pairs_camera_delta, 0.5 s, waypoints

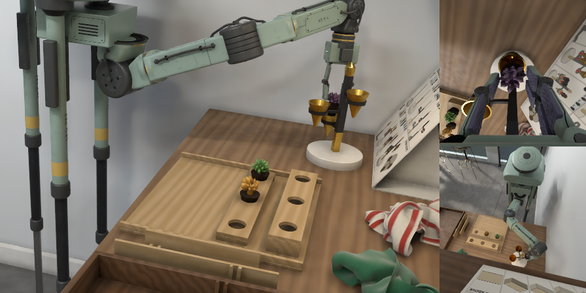R 334 -152 1588, -8 95 29, 98 3 18, 46. Base. Camera 619, 9 -92 -39

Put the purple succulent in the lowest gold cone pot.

position x=-5 y=+23 z=+11 rotation rx=+0.1 ry=-0.1 rz=+0.0 grip=-3 | base forward=+0 left=+0 turn_left=+0.0
